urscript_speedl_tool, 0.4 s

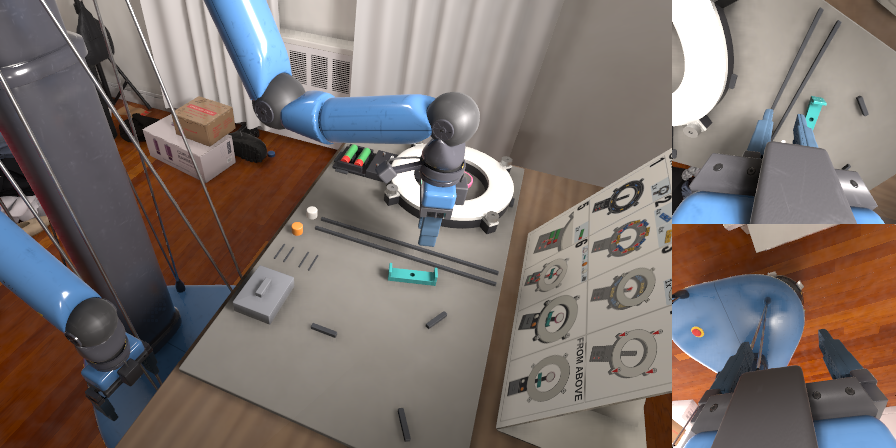R -370 839 416, 0 100 0, -47 0 -88, 94. L 176 555 575, 1 100 0, -13 0 -99, 32. Base. Camera 1393, 2 69 73, 100 -3 0

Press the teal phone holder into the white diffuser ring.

speedl(in_tool([0.000, 0.000, 0.000, 0.00, 0.00, 0.00]), a=5) # right
rq_move(0) # right
speedl(in_tool([-0.042, 0.121, 0.039, 0.03, -0.01, -0.02]), a=5) # left
rq_move(169) # left
set_base([0.000, 0.000, 0.000])
